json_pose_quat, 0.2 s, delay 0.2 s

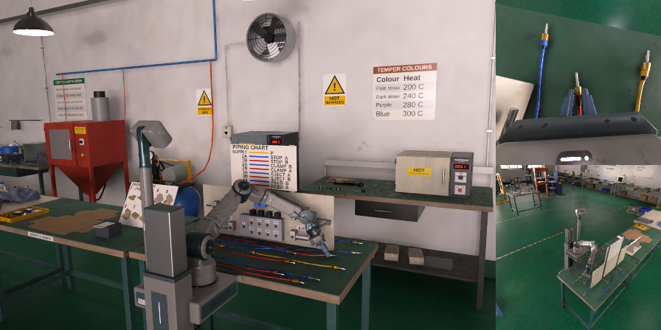R 601 -403 842, 17 -47 -87, -94 -34 0, 14. Base. Camera -1316 -1062 1625, 85 50 -16, 50 -87 -3
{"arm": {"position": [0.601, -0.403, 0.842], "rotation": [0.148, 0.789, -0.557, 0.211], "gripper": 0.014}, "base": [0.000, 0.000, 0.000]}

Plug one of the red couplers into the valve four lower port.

{"arm": {"position": [0.567, -0.384, 0.891], "rotation": [0.137, 0.816, -0.516, 0.219], "gripper": 0.007}}
